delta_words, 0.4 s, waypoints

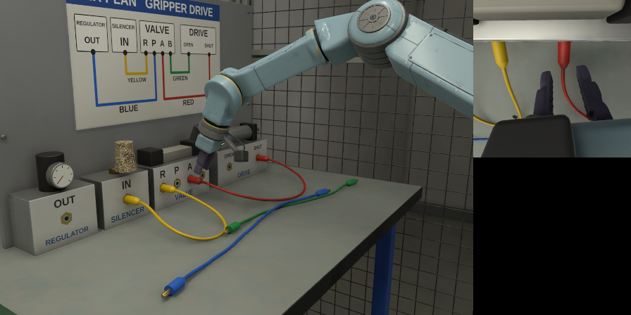R -85 237 973, -35 92 20, 41 -4 91, 28. Base. Camera 324, 0 21 98, 100 0 0

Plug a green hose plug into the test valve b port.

R right 32 up 13 near 40 ccw 25 B500500500
